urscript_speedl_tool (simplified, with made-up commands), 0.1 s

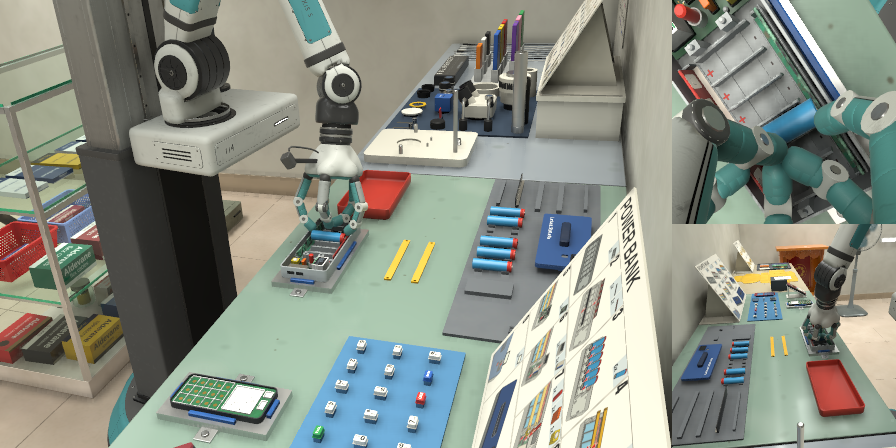R -47 539 1104, -12 95 -30, 30 33 90, 0, tips 0 -11 136, 35 -3 146, 6 2 134, -6 1 133, -35 -4 146. Base. Camera 1343, -3 44 90, 100 7 0

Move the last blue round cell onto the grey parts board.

speedl(in_tool([0.005, 0.000, 0.007, 0.31, 0.01, -0.01]), a=5)
rq_move(255)
set_thumb([0.000, 0.000, 0.000])
set_index([0.000, 0.000, 0.000])
set_middle([0.000, 0.000, 0.000])
set_ring([0.000, 0.000, 0.000])
set_little([0.000, 0.000, 0.000])
set_base([0.000, 0.000, 0.00])
